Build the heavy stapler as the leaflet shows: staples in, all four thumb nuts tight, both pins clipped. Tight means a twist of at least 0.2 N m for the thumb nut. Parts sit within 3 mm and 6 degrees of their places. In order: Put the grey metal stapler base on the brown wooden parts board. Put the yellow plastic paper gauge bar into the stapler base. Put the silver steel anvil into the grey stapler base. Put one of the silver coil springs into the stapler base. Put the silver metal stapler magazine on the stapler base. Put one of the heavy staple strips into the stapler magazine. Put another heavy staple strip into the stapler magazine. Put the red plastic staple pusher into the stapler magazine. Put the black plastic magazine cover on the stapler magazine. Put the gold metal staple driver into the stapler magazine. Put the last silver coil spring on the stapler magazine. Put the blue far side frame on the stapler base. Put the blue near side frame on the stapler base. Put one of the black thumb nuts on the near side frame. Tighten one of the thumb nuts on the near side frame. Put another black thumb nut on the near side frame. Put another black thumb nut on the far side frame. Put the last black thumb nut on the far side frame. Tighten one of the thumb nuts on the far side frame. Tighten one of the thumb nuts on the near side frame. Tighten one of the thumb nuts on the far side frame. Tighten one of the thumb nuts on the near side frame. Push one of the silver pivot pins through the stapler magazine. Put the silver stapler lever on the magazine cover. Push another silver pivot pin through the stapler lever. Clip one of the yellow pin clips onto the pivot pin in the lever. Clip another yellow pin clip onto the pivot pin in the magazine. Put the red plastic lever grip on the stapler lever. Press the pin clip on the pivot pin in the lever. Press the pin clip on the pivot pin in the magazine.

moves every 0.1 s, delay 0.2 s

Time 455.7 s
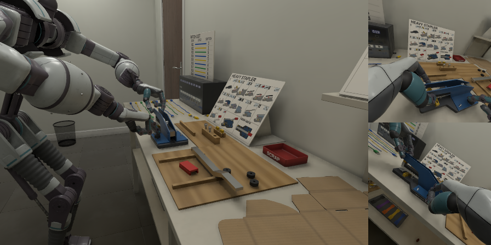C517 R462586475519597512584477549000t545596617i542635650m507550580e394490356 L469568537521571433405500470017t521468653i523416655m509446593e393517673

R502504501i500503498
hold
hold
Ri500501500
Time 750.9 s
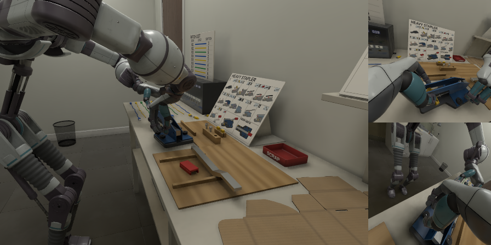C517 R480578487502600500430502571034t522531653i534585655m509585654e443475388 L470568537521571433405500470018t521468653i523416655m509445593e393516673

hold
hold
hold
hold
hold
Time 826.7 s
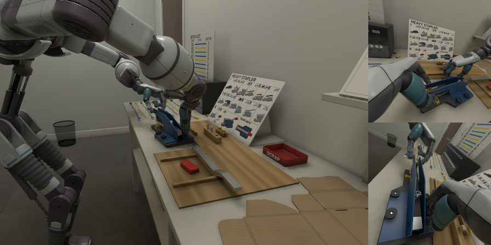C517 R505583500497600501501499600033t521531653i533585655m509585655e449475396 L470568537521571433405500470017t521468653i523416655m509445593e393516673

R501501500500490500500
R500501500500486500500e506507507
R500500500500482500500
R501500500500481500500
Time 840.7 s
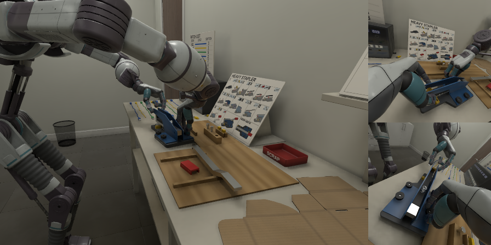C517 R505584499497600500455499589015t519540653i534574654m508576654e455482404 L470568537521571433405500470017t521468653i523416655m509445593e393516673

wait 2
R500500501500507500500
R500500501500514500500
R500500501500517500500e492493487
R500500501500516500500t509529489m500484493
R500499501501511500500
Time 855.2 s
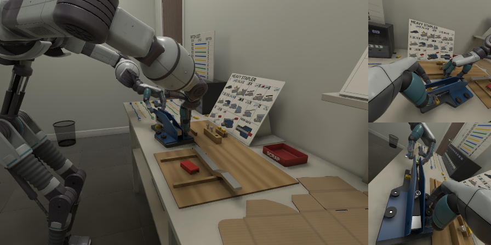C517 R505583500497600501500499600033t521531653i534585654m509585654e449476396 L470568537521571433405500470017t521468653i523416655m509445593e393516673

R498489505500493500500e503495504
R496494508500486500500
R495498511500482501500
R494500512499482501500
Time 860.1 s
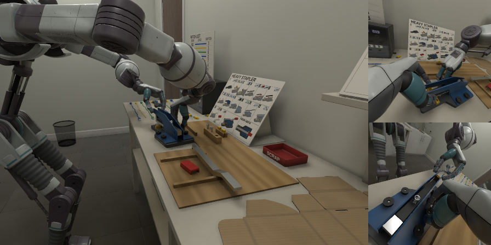C517 R498584513497600499434499575015t522539653i534573654m509575654e462483415 L470568537521571433405500470017t521468653i523416655m509445593e393517673

R500500499500522500500i498489496
R500500500500522500500t503524492i498488496m500488495e490494482
R501500500501515500500t505526491i497487496m500486494
Rt507529489i497486495m499484493
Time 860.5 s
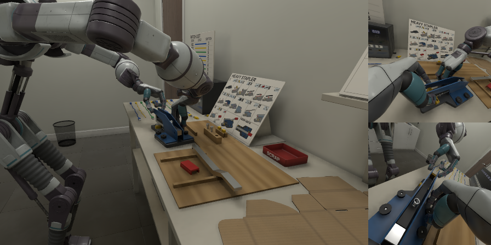C517 R499584512496600499451499587013t519540652i534573654m508575654e459482411 L470568537521571433405500470017t521468653i523416655m509445593e393517673

R501500500t508530489
hold
Rt509529489
hold
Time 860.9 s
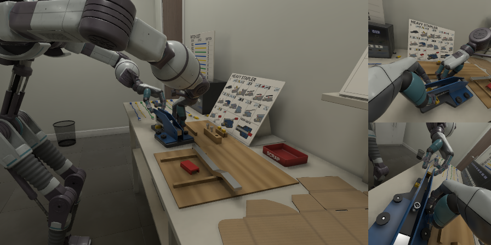C517 R498584512496600500462498593012t517541652i534572654m508575654e457481407 L470568537521571433405500470017t521468653i523416655m509445593e393516673

hold
hold
hold
Rt510529489m500484492
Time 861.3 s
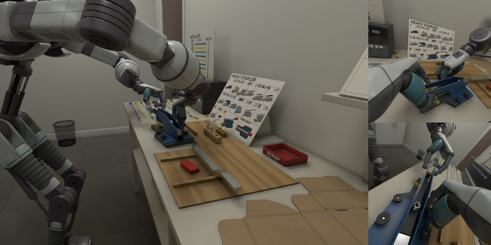C517 R498584512496600500462498593012t518541652i534572654m508575654e457481407 L470568537521571433405500470017t521468653i523416655m509445593e393516673

R501500501499504500500
R501500501499513500500
R501500500500521500500e493488488
R501500500501524499500
R501500500500520499500
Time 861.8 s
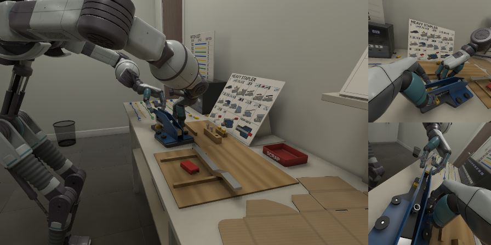C517 R498584512496600500473499596012t519540652i534572654m509575654e457480406 L470568537521571433405500470017t521468653i523416655m509445593e393516673

R501500500500511500500
Rt510530489
hold
hold
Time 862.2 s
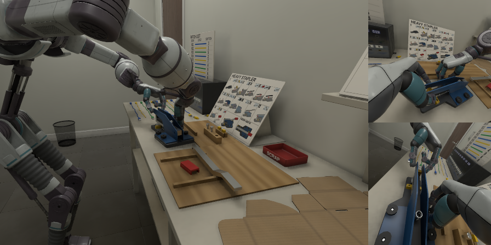C517 R498584512496600501494499600012t519540652i534572654m509575654e454475403 L470568537521571433405500470017t521468653i523416655m509445593e393516673

hold
Rt511530488
hold
hold
hold
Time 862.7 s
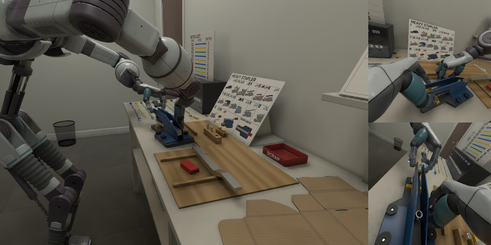C517 R498584512496600501494499600012t519540652i534572654m509575654e454475403 L470568537521571433405500470017t521468653i523416655m509445593e393516673

Rt509525491i497487495m499486493
Rt504511497i498495498m500494497
Rt500499500i500501500m500500501
Rm500501500
hold
Rt501500500i500501500m500500499
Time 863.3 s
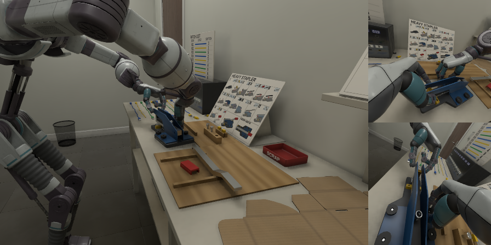C517 R498583512496600501494499600015t519539653i535574654m509576655e454475403 L470568537521571433405500470017t521468653i523416655m509445593e393516673

Rt501498500i500502500m500502500
Rt501494500i500508500m500506500
Rt502491500i500511500m500510500
Rt501494501i499511500m500507500
Ri499505500m500503500
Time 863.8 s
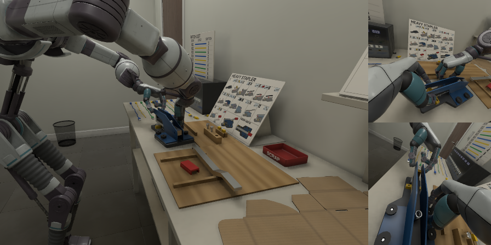C517 R499584512496600501495499600024t520535653i535579654m509580654e454475403 L470568537521571433405500470017t521468653i523416655m509445593e393516673

Rt501500500i499500500
Rt501501500
hold
hold
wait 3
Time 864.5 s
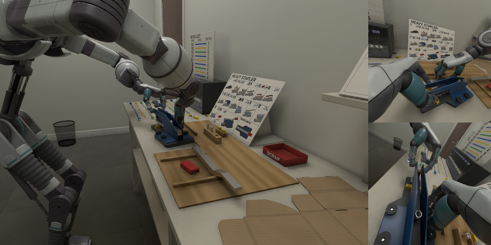C517 R499584512496600501494499600033t521531653i534585654m509585654e454475403 L470568537521571433405500470017t521468653i523416655m509445593e393516673

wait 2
R500500500500498500500
R500500500500495500500
R500500500500490500500
R500500500500487500500e504507506
R500500501500484500500
R500500501500483500500
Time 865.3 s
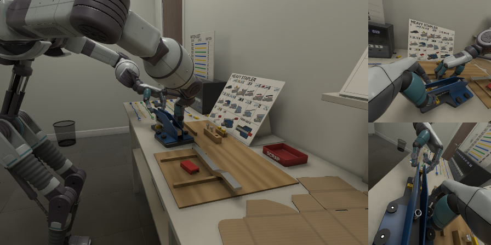C517 R499583512496600501487499599033t521531653i534585654m509585654e455477403 L470568537521571433405500470017t521468653i523416655m509445593e393516673

R501500500500483500500
R500501500500484500500e507505513
R500500501500483500500
R500500501499483500500
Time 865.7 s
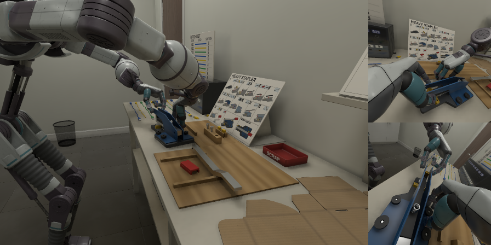C517 R499583513497600500465499594033t521531653i534585654m509585654e457481407 L470568537521571433405500470017t521468653i523416655m509445593e393516673

R500501501499484501500
R501500501499485500500
R501501500500488500500e506500512
R500500500500492500500
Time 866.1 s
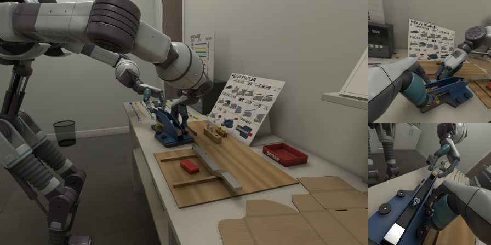C517 R499583513497600499444499583033t521531653i534585654m509585654e460483412 L470568537521571433405500470017t521468653i523416655m509445593e393516673

R500500500
hold
hold
hold
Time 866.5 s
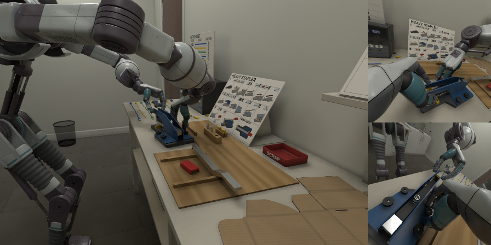C517 R499584513497600499434499575033t522531653i534585654m509585654e462483416 L470568537521571433405500470017t521468653i523416655m509445593e393516673

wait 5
Rt500503500i500498500m500497500
Rt500505500i500496500m500495500
Ri500496500
Rt500504500i500496500m500495500
Rt500504500i500496500m500495500
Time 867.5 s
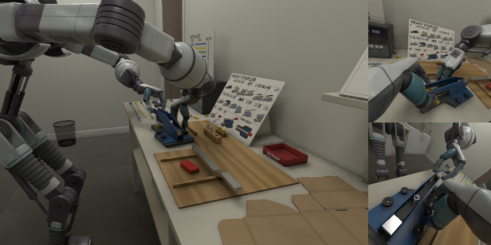C517 R499584513497600499434499575027t522534653i534582654m509582654e462483416 L470568537521571433405500470017t521468653i523416655m509445593e393516673

Rt500504500i500496500m500495500
Rt499500500i500496500m500495500
Ri500495500m500495500
Rt500505498i499498499m500498499
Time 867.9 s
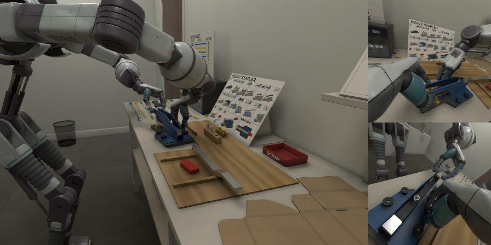C517 R499583513497600499434499575019t522537654i534578654m509576654e462483416 L470568537521571433405500470017t521468653i523416655m509445593e393516673

Rt502519495i499494498m499494497
Rt503530490i498489496m499489494
Rt504533487i498486495m499487493
Rt504532488i497485495m499486494
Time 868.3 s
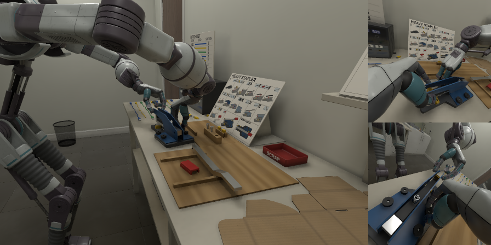C517 R499584513497600499434499575016t521539653i534576654m509574654e462483416 L470568537521571433405500470017t521468653i523416655m509445593e393516673

hold
Rm499486494
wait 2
R499500500500505500500
R499500500500509500500
R500500500500512500500
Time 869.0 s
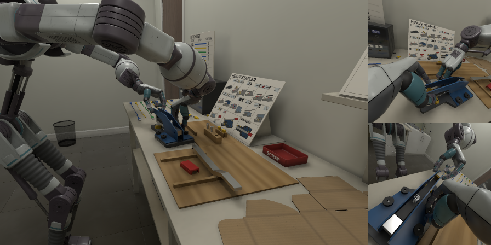C517 R499584513497600499434499575014t521540653i533576654m508574654e462483416 L470568537521571433405500470017t521468653i523416655m509445593e393516673

R500500500500512500500
R500500500500512500500
R500500500500512500500t508532488e495495490
R500500500500513500500
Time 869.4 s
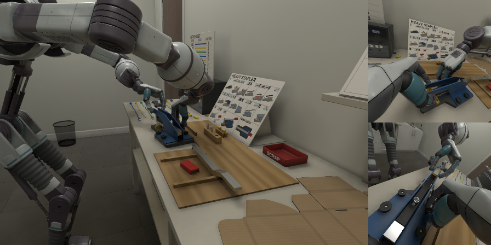C517 R499584513496600499445499584014t518540653i533575654m508574654e460483412 L470568537521571433405500470017t521468653i523416655m509445593e393516673

R500500500500512500500
hold
R500500500501503500500t511531488m499484493
hold
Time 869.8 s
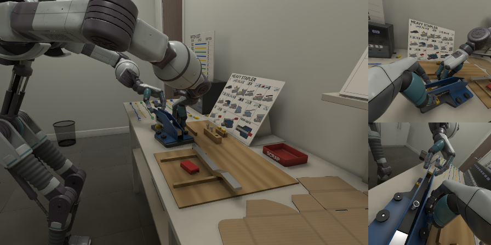C517 R499584513496600499460499592014t517540652i533575654m508575654e458481408 L470568537521571433405500470017t521468653i523416655m509445593e393516673

hold
Rt512531488m500485493
hold
R499500501
hold
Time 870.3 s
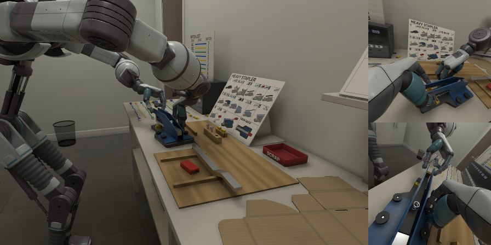C517 R499584513496600500462498592013t517541652i534575654m508573654e457481408 L470568537521571433405500470017t521468653i523416655m509445593e393516673

Rt513531488i497486494
hold
R499500500499503500500
R499500500499507500500
R499500500500511500500e496493493
R498500500501512500500
R498500500500512500500
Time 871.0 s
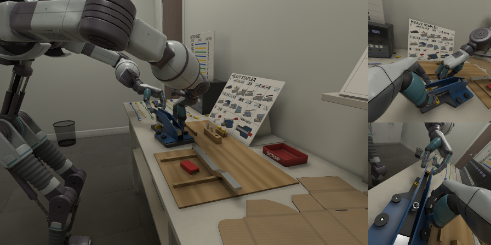C517 R499584513496600499467499594013t519540653i534575654m508573654e457481407 L470568537521571433405500470017t521468653i523416655m509445593e393516673

R498500500500513500500
R498500500500513500500t513532488i497485495
R498500500500513500500e497490495
R498500501500510500500
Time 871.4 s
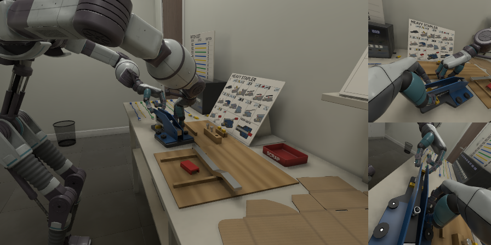C517 R499584512497600500483499599013t518540653i534575654m508573654e455478404 L470568537521571433405500470017t521468653i523416655m509445593e393516673

R499500501
Rt515532488
hold
hold
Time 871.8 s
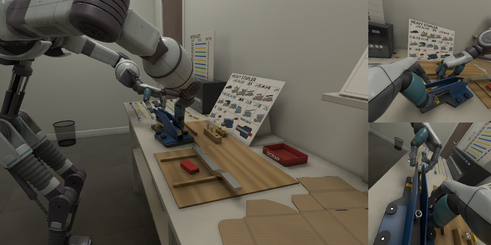C517 R499584512497600501493499600013t518540653i533575654m508573654e454475403 L470568537521571433405500470017t521468653i523416655m509445593e393516673

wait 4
Rt516532488
Rt510520494i498491497m500491496
Rt502503499i500498499m500498499
Rt500499500i500501500m500501500
hold
R499500500500501500500t501500500i500501500m500501500
Rt501500500i500501500
Rt502497500i500505500m500504500
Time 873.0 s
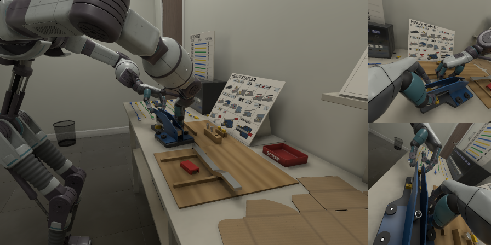C517 R499584513497600501494499600018t517537653i534576654m509575654e454475403 L470568537521571433405500470017t521468653i523416655m509445593e393516673

Rt503493500i500510500m500510500
Rt504492500m500512500
Rt504493500i500505501m500508500
Rt502497500i500500501m500501500
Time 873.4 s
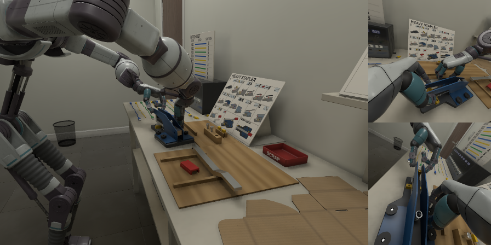C517 R498584513497600501494499600028t519534653i534583654m509582654e454475403 L470568537521571433405500470017t521468653i523416655m509445593e393516673

Rt501501500
Rt500502500
hold
Rt499501500
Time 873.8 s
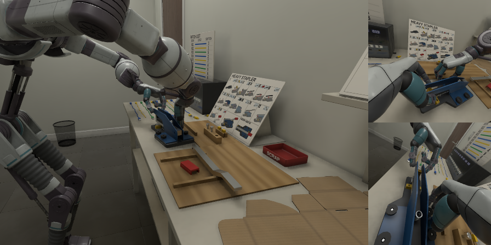C517 R498584513497600501494499600034t522530653i534585655m509585654e454475403 L470568537521571433405500470017t521468653i523416655m509445593e393516673

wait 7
R500500500500498500500
R500500500500495500500
R500500500500491500500
R500501500500487500500e504508506
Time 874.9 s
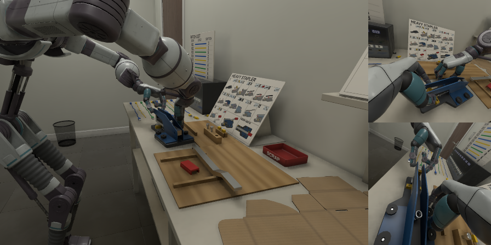C517 R498584513497600501493499600033t521531653i534585655m509585654e454475403 L470568537521571433405500470017t521468653i523416655m509445593e393516673

R500501501500484501500
R500500501500483501500
R501500500500483500500
R500501500500483500500e507505513
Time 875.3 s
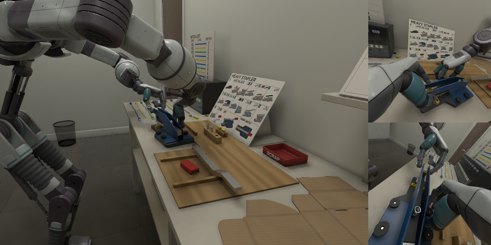C517 R498584513496600500474499596033t521531653i534585655m509585654e456479405 L470568537521571433405500470017t521468653i523416655m509445593e393517673

R500500500500483500500
R501500501499483500500
R500501501499484500500
R500500501499485500500
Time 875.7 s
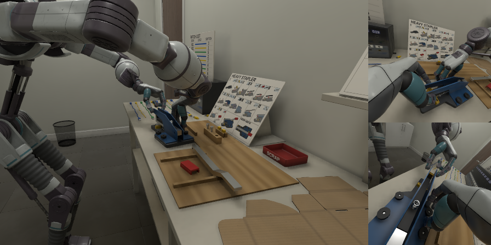C517 R499583513497600500451498587033t521531653i534585655m509585654e458481409 L470568537521571433405500470017t521468653i523416655m509445593e393516673

R500500499500489500500e506500511
R500500500500492501500
hold
hold
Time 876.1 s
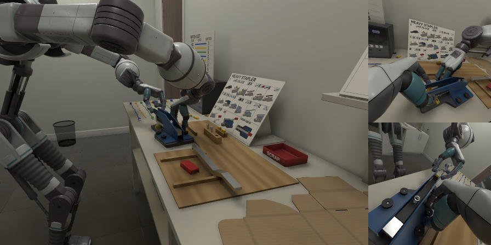C517 R498584513497600499436499577033t521531653i534585655m509585654e461483414 L470568537521571433405500470017t521468653i523416655m509445593e393516673

hold
R500500500
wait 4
Rt500502500i500495499m500497500
Rt500504500i500494499m500496500
Ri500494500m500495500
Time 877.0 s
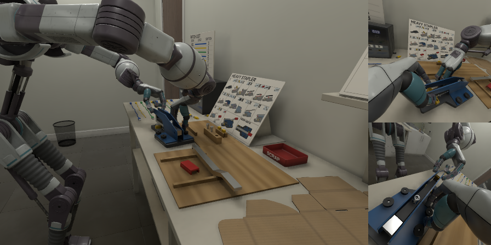C517 R499584513496600499434499575033t521531653i534585655m509585654e462483416 L470568537521571433405500470017t521468653i523416655m509445593e393516673

Rt500503500i500496500m500495500
Rt500503500i500496500m500496500
Rt500503500i500495500m500495500
Rt500503500i500495500m500495500
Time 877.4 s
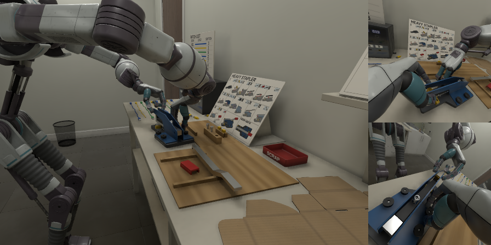C517 R498584513496600499434498575023t521535653i534578655m509579654e462483416 L470568537521571433405500470017t521468653i523416655m509445593e393516673

Rt500504500i500495500
Rt500499500i500499500m501500500
Rt501511497i499495498m500496498
Rt502524492i497489496m499490495
Rt504534487i497484493m499484492
hold
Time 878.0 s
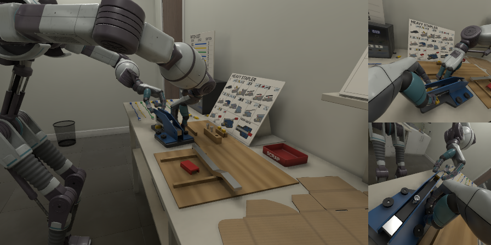C517 R498584513496600499434498575017t521537653i534574655m509575655e462483416 L470568537521571433405500470017t521468653i523416655m509445593e393517673

Ri497483494m499485493
R500499501500503499500
R499500500500506500500
R500500500500509500500
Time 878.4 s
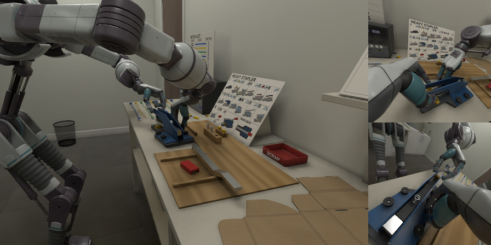C517 R499584513496600499435499576013t521540652i534573654m508574654e462483416 L470568537521571433405500470017t521468653i523416655m509445593e393517673

R500500501500510500500
R500500501500509500500
R500500501500509500500
hold
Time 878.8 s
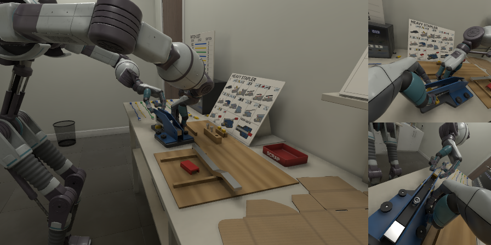C517 R498584513496600499444499583012t519540652i534571654m508574654e460483413 L470568537521571433405500470017t521468653i523416655m509445593e393516673

hold
R501500501t509532488
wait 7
R501500501500505500500e498496497
R501500501500508500500t510532487
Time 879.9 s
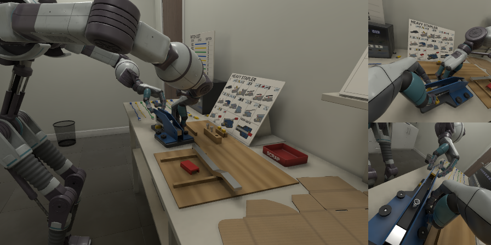C517 R498584512496600499449499586012t518540652i534571654m508574654e459483411 L470568537521571433405500470017t521468653i523416655m509445593e393517673

R501500501501510499500
R501500501501510499500
R501499501500510500500
R501499501500509500500
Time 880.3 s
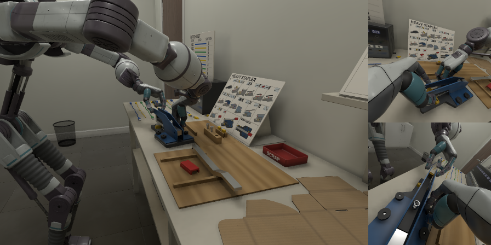C517 R498584512496600499456499590012t518540652i534571654m508574654e458482409 L470568537521571433405500470017t521468653i523416655m509445593e393516673

R501500501500506500500
Rt512532487i496485493
hold
hold
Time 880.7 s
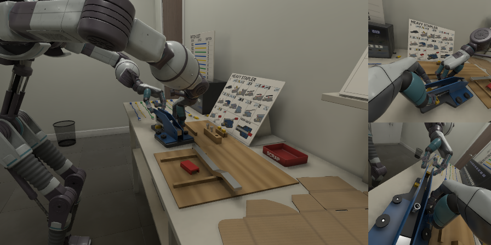C517 R498584512496600500466499594012t518540652i534571654m508575654e457481407 L470568537521571433405500470017t521468653i523416655m509445593e393516673

hold
hold
hold
hold
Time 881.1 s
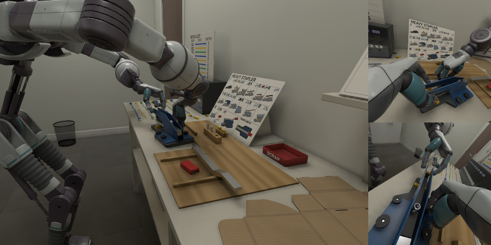C517 R498584512496600500466499594013t519540652i533572654m508574654e457481406 L470568537521571433405500470017t521468653i523416655m509445593e393516673

hold
R501499501500505500500t513532487i497483493e499494498
R501499501500509500500
R501500501500510500500
R501500501500510499500
R501500501500510499500
